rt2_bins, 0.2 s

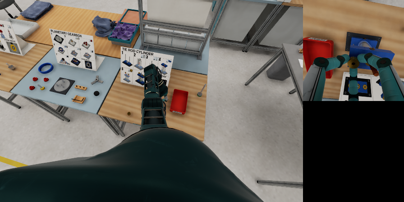R 547 57 958, -1 0 -100, 40 91 0, 20, tips 0 -19 151, 16 9 152, -15 9 152. Base. Camera 96 14 1720, 48 11 -87, 21 -98 0

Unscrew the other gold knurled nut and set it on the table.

0 128 128 129 129 127 211 246 128 129 127 127 127 127 129 127 127 128 128 128
